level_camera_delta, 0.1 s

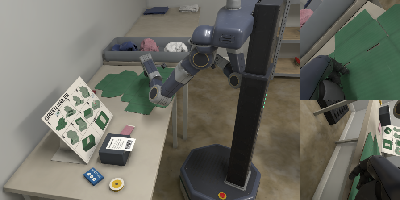R 160 802 1371, -49 83 24, -40 3 -92, 33, tips 15 13 125, 15 80 125, 6 43 74, -9 40 66, -21 39 60. L -52 798 1407, -10 99 3, -18 1 -98, 63, tips 14 8 124, 15 -97 126, 6 -44 70, -10 -40 63, -21 -40 56. Base. Camera 812, -4 56 83, 100 8 0

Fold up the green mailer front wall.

R486511505501500502501t500500499i500500500m500500499r500500500l500500500 L500510497498500500485t501487503i501509502m500500497r500500497l500500498
